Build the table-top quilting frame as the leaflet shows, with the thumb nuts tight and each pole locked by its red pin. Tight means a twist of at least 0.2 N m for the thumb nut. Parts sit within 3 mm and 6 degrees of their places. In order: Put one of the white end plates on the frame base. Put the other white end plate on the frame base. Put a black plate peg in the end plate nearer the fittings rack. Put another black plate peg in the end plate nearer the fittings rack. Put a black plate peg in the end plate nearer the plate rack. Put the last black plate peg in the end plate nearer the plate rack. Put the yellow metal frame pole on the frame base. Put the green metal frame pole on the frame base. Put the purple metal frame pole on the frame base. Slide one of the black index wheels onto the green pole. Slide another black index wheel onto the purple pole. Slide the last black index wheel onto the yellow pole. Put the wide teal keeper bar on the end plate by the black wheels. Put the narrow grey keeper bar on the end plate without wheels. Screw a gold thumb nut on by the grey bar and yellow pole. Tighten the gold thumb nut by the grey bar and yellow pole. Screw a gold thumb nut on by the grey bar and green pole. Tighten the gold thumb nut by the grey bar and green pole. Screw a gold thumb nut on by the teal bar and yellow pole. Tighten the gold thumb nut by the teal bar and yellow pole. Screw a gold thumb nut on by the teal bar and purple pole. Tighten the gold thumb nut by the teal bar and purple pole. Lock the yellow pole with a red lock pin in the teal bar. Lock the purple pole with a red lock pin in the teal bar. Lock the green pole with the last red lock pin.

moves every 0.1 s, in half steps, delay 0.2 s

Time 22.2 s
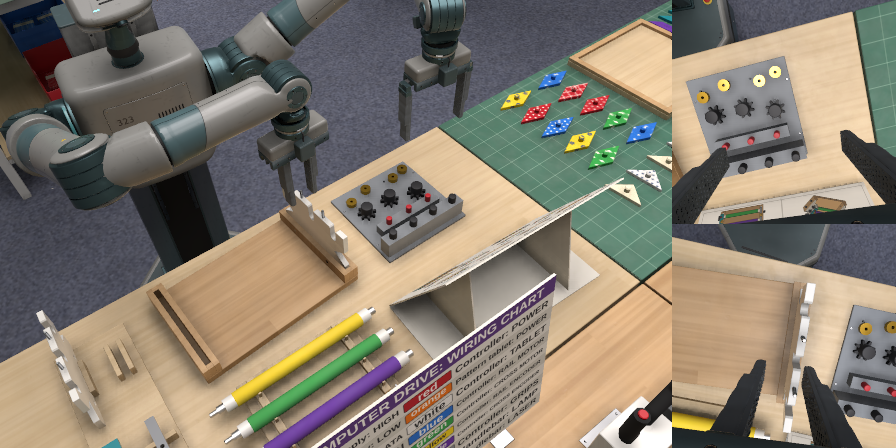C549 R467711451500600500579500561042e393651414 L539705494500600500588500548128e519641576

R397502438500502500500e407504437
R399502435
R398500433501502502500
R398500433501502502500e401508451
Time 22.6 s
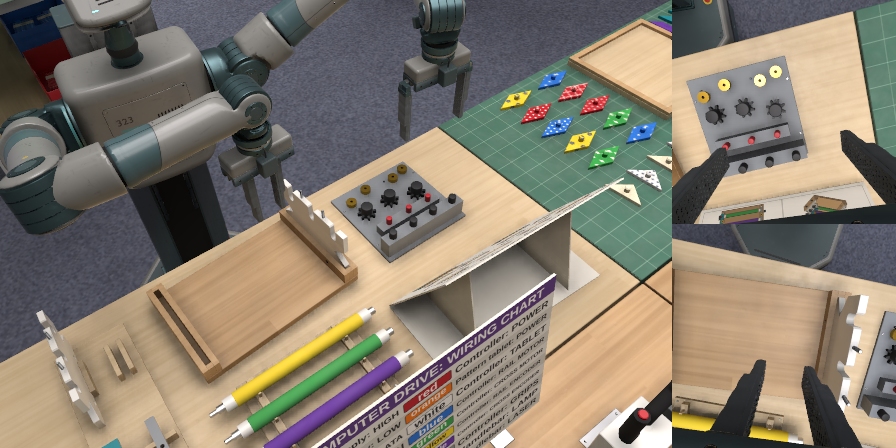C549 R451711440501600500579500561042e378651403 L539705494500600500588500548128e519641577

R399500435
R399500437
R399500437501502502500
R401500437e397516469
